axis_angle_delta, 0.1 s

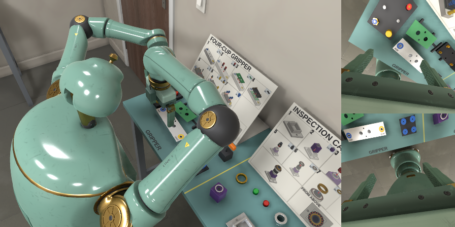R 346 46 1100, 0 0 -100, 0 -100 0, 110. L 478 304 962, 0 -9 -100, 47 -88 8, 110. Base. Camera 30 -563 1828, 34 59 -73, 87 -50 0

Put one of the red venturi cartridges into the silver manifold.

right position: 0.0 0.0 0.0
left position: 0.2 1.2 0.2; rotation: 0.87 -0.06 -0.49 4.5
